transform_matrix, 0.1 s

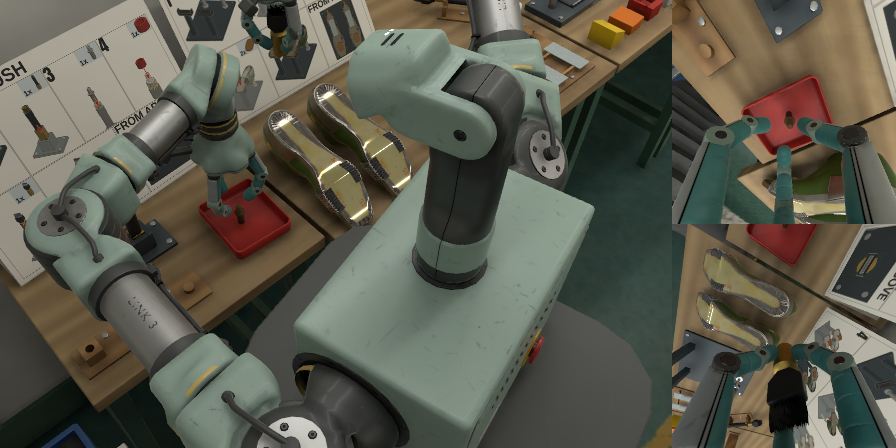R 495 -345 239, 0 0 -100, 96 -28 1, 21, tips 0 -16 147, 15 9 146, -18 10 147. L 448 -137 86, 0 0 -100, 97 -23 0, 35, tips 0 26 147, 22 -13 147, -22 -13 147. Base. Camera -93 349 895, 36 -51 -78, -83 -56 -1
right matrix: 0.277 0.961 0.005 0.495 0.961 -0.277 -0.004 -0.345 -0.003 0.005 -1.000 0.239; gripper: 0.021; thumb: 0.000 -0.016 0.147; index: 0.015 0.009 0.146; middle: -0.018 0.010 0.147
left matrix: 0.226 0.974 0.003 0.448 0.974 -0.226 0.001 -0.137 0.001 0.002 -1.000 0.086; gripper: 0.035; thumb: 0.000 0.026 0.147; index: 0.022 -0.013 0.147; middle: -0.022 -0.013 0.147
base: 0.000 0.000 0.000

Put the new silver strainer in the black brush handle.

right matrix: 0.277 0.961 0.005 0.495 0.961 -0.277 -0.005 -0.345 -0.003 0.006 -1.000 0.240; gripper: 0.006; thumb: -0.001 -0.014 0.146; index: 0.009 0.009 0.144; middle: -0.008 0.006 0.143
left matrix: 0.227 0.974 0.001 0.449 0.974 -0.227 0.001 -0.097 0.002 0.001 -1.000 0.119; thumb: 0.000 0.025 0.147
